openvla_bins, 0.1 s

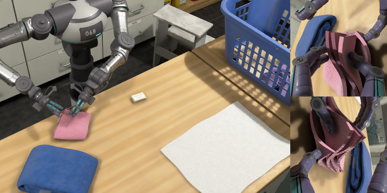R -312 68 1355, 77 63 0, 23 -28 -93, 78, tips 0 -28 96, 8 63 89, -8 60 91. L -272 63 1354, -55 79 -27, -36 7 93, 25, tips 0 18 96, 8 -18 97, -8 -18 96. Camera 1076, 5 -70 -71

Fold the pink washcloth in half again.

129 129 129 127 126 131 239 128 128 128 128 128 128 128 128 128 129 129 129 129 129 127 75 128 128 128 128 128 128 128 128 128
